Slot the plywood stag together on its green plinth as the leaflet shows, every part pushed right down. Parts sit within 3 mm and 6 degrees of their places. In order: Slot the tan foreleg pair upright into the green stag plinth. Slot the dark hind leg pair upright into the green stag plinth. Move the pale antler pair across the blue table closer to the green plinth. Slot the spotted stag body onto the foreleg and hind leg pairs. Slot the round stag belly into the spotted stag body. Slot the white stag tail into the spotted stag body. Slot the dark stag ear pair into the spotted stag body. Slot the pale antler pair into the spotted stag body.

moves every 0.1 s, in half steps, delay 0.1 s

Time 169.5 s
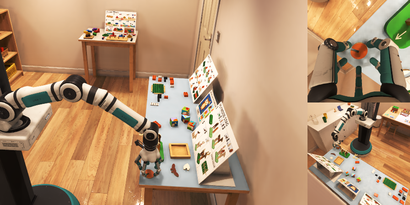C532 R509754492500600500599500484069t500458647i543486647m524533646r473536646l459487647e420640500

R499522499500500500500
R497514500
hold
hold
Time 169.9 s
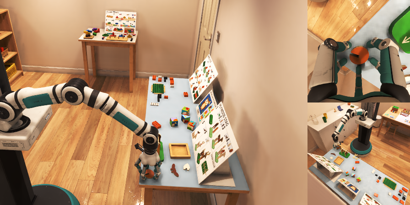C532 R509759492499600500599501484069t500458647i543486647m524533646r473536646l459487647e421643500

hold
R499498499
Rt500502500i499501500m499499500r501499500l502500500
Rt500505500i495502500m497497500r503496500l505501500
Rt500505500
Rt500505500i495501500m497497500r503496500l505502500
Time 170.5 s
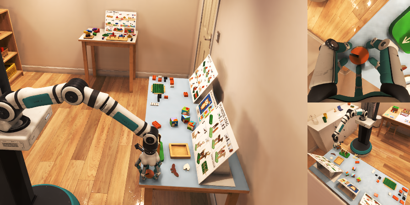C532 R509758492499600500599500484064t500461647i540487647m523531646r475534646l462487647e421643500

Rt500505500i495501500m497496500r503496500l505502500
Rt500505500i495501500r503496500l505502500
Rt500505500i496502500m498496500r503496500l505502500
Rt500505500i495502500m497496500r503496500l505502500
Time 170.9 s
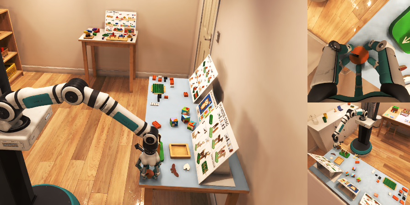C532 R509758492499600500599500484054t500467647i535488647m520528646r478530647l467489647e421643500

Rt500502499i497501499m498497499r502497499l503501499
Rt500505498i492502497m495493497r505493497l508502497
hold
Rt500505498m496495498r504495498
R497504500t500504498i494502498m497496498r503495498l506503497
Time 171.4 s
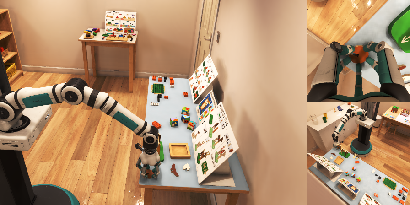C532 R509758492500600500599500484044t500472645i531490645m517523645r481526645l471490646e421643500

Rt500504499i493503498m496495498r504494498l508503497
Rt500504499i492503497m495494497r505493497l509504496
Ri490504497m495493497r506492497l510504496
Rt500505498i489504496m494491496r507491496l511504495
Rt500506498i488504496r507490496l513505495
Rt500507497i487505495m493490495r508489495
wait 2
R497504500
R497502500
R497500500
R497498500
hold
R497496500
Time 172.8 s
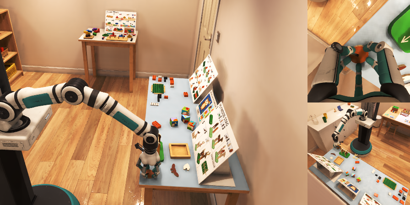C532 R509758492499600500599501484042t500473645i530490646m517523645r481526646l472490646e421643500

R499494499
R499490499
R499486499
R499480499
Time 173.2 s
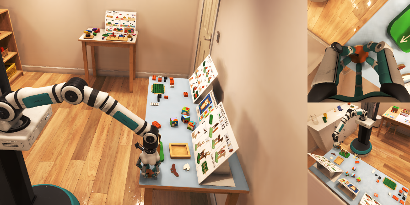C532 R509757492499600500599500484042t500473645i530490646m517523645r481526646l472490646e421642500

R497476500
R497474500
R499482499
hold
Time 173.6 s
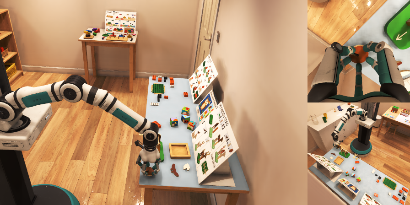C532 R509752492500600500599500484042t500473645i530490646m517523645r481526646l472490646e420640501

hold
R497498500
R497494500
R497476497500492500500
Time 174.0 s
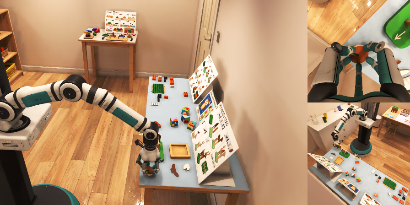C532 R509752492499600500599501484042t500473645i530490646m517523645r481526646l472490646e420639501

R496460496500484500500
R494460494500470500500
R490474493500456500500
R489486491501448501500
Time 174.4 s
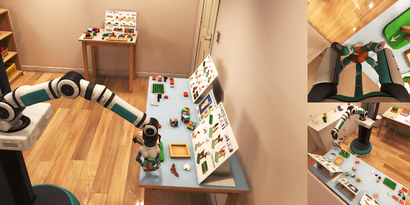C532 R508745491500600500600500502042t500473645i530490646m517523645r481526646l472490646e418635500

R489492491501446501500
R489496491500446500500
R489498491501446499500
R489496491501446499500
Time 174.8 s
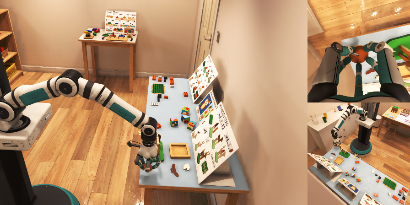C532 R506744490499600500591501542042t500473645i530490646m517523645r481526646l472490646e417633500

R489496491500446500500
R487498493500444500500
R487498493500444500500
R489496491500446500500
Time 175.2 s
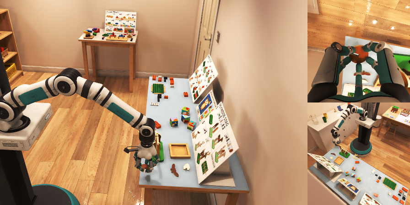C532 R504744488500600500566500575042t500473645i530490646m517523645r481526646l472490646e416631499

R489496491500446500500
R489498491500446500500
R486502491500446500500
R487506493500450500500
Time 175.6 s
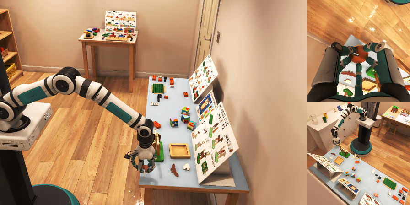C532 R502743487499600500530500595042t500473645i530490646m517523645r481526646l472490646e415629498

R490510493499456499500
R492516494500464500500
R493520496501472499500
R494522497501482499500
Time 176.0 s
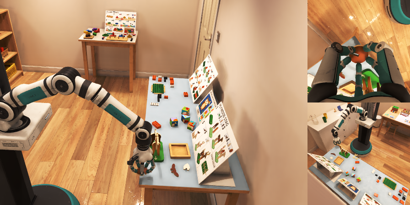C532 R500747486500600500499500600042t500473645i530490646m517523645r481526646l472490646e414629497

R496520499500490500500
R499512499
R499502499
hold
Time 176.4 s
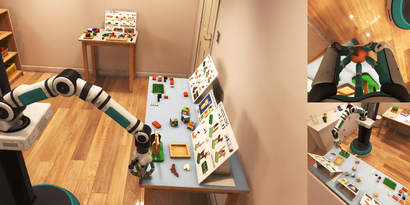C532 R500751485500600500492500600042t500473645i530490646m517523645r481526646l472490646e415631497

hold
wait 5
R506506500500496500500
R513516499500490500500
R514522497500490500500
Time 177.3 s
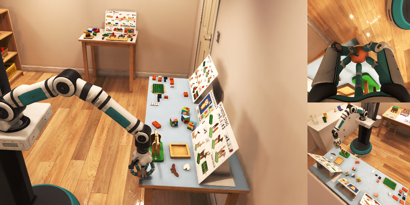C532 R500751485500600500491500600042t500473645i530490646m517523645r481526646l472490646e416632497

R514522497500492500500
R507518499500494500500
R500514500
R497508500
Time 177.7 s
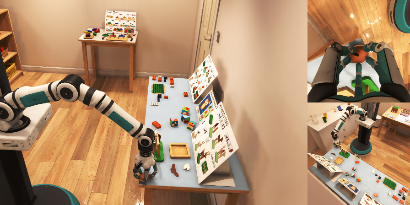C532 R503756485499600500484500599042t500473645i530490646m517523645r481526646l472490646e419638497

R499504499
R499500499
hold
hold
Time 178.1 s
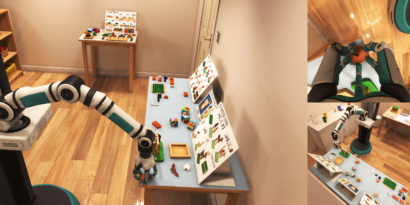C532 R503758485500600500484500599042t500473645i530490646m517523645r481526646l472490646e419638497

hold
Rt500496498i503499499m502502499r498502499l497499499
hold
Rt500496499
Rt500492501i504499500m502503500r497504500l496499500
Rt500490503i506499501m503505501r497505501l495499501
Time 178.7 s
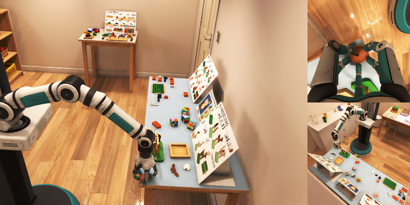C532 R503758485500600500484500599047t500470643i533489645m518524644r480527645l470489645e419638497

Rt500490503i506498502m503505502r496506502l494499502
Ri506498502m504506502r496505502l494499501
Ri505498501m503505501r497505501l495499501
Ri504499500r498503500l496498500
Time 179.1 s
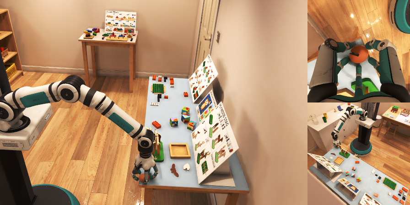C532 R503758485500600500484500599063t500459646i539487646m522530646r476533646l464488646e419638497

Rt500499500l497499500
hold
hold
R499474499
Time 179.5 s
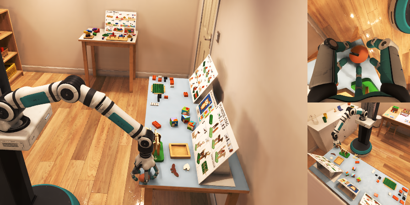C532 R503758485500600500484500599069t500457646i543486647m524533646r474536646l459487647e419638497

R500452494500498497500
R512464466493494490500
R525496434488490481500
R537518412483486477500
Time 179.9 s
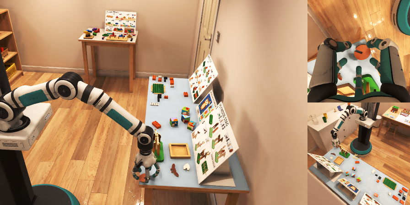C532 R506751480505600496481505598069t500457646i543486647m524533646r474536646l459487647e417634496

R540524403481484474500
R540524400478482471500
R537522397476480470500
R534520397476478470500
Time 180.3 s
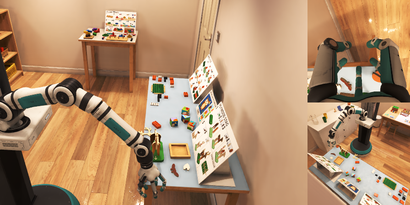C532 R515757459525595484472523593069t500457646i543486647m524533646r474536646l459487647e417638489

R533518399474476470500
R530516402472474468500
R529512406472472468500
R521508410472470468500
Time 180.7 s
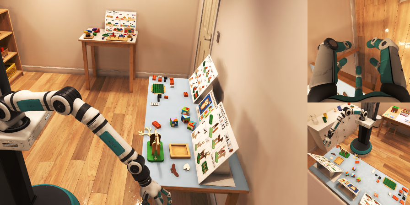C532 R523760436549583474463547580069t500457646i543486647m524533646r474536646l459487647e417644481

R516504415469468468500
R510500424469466468500
R504500435469464468500
R494498448471464467500
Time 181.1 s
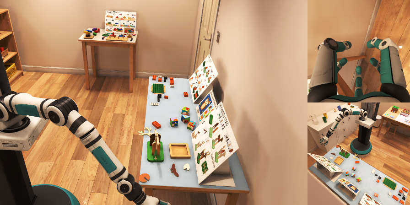C532 R528761418575561474459574554069t500457646i543486647m524533646r474536646l459487647e414653468

R485496459471464467500
R474494470472464466500
R465494481472462466500
R456492492475462466500
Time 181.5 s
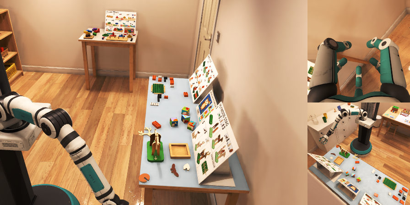C532 R523760411593536487469591526069t500457646i543486647m524533646r474536646l459487647e410660458

R448492500477464464500
R442492509481468466500
R440492513485470470500
R447490515489476474500
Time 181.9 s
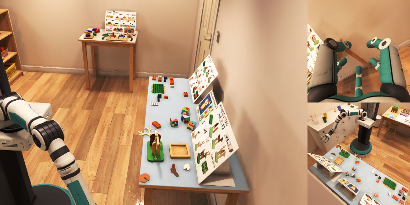C532 R512757412599512507488599506069t500457646i543486647m524533646r474536646l459487647e404668449

R454492513490482479500
R466494511493486484500
R477496508496490490500
R489496505
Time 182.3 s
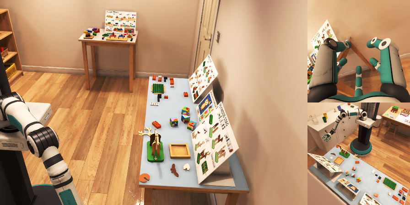C532 R505756414599501516499600500069t500457646i543486647m524533646r474536646l459487647e401671446

hold
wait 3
R499496504
hold
hold
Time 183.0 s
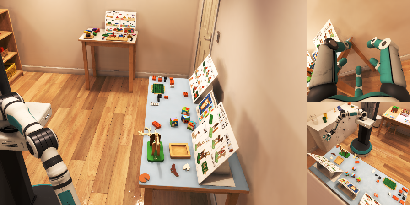C532 R504756415598500517500600500069t500457646i543486647m524533646r474536646l459487647e400672446

hold
B499502500
B496510500
B491520500
B485530500
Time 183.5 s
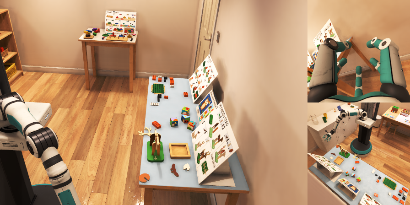C532 R504756416598500517500600500069t500457646i543486647m524533646r474536646l459487647e400672447

B481538500
R497496503 B478546500
B476551500
B474554500
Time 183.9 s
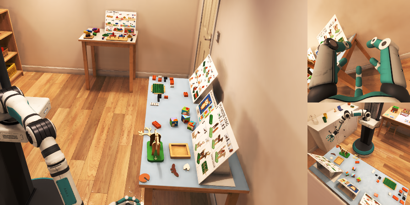C532 R496756433598500517500600500069t500457646i543486647m524533646r474536646l459487647e392671464

B474555500
B474555500
B475552499
B477547499
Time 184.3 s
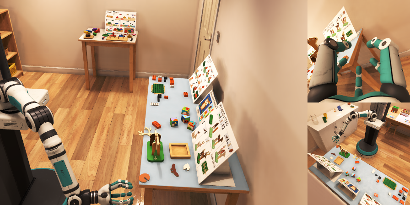C532 R485756457598500517500600500069t500457646i543486647m524533646r474536646l459487647e382672488

B481540500
B485532500
B489523500
B494513500
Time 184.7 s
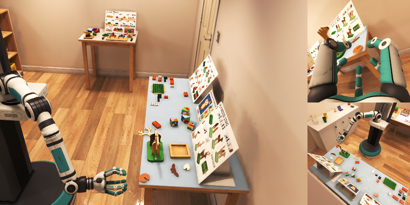C532 R476756477599500517500600500069t500457646i543486647m524533646r474536646l459487647e372672508

hold
hold
hold
hold
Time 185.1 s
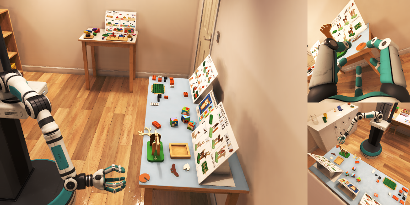C532 R476756478599500517500600500069t500457646i543486647m524533646r474536646l459487647e372672509

hold
hold
hold
R510502502
